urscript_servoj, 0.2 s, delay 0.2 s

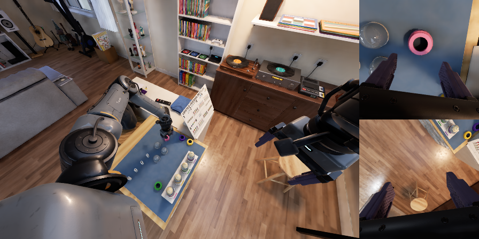R joints 150 -7 -130 86 -43 63 -172, 461 47 1424, 0 0 -100, 0 100 0, 94. L joints 58 73 -114 86 -35 -6 30, 297 529 856, 0 1 -100, 95 30 0, 76. Torso joints 773. Base. Camera 191 66 1737, 25 53 -81, 91 -42 0
servoj([2.6220, -0.1199, -2.2677, 1.4963, -0.7553, 1.0952, -3.0036]) # right
rq_move(0) # right
servoj([1.0056, 1.2723, -1.9859, 1.5003, -0.6106, -0.1062, 0.5193]) # left
rq_move(48) # left
set_torso([0.773])
set_base([0.000, 0.000, 0.0000])

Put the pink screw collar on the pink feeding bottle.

servoj([0.9353, 1.2436, -1.9904, 1.3974, -0.5320, -0.0451, 0.5409]) # left
set_base([0.000, 0.000, 0.0001])
